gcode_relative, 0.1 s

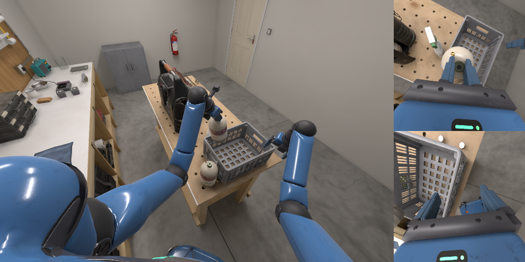R 675 -218 245, 24 12 -96, -29 -94 -18, 94. L 672 108 390, 54 -29 -79, -47 -88 0, 24. Camera 108 26 858, 66 22 -71, 32 -95 0

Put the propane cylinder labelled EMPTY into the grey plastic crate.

T1 G91 G1 X0.0 Y-0.1 Z0.0
T2 G91 G1 X6.3 Y-16.4 Z-4.4 A0.2 B0.4 C-0.8 S0.0
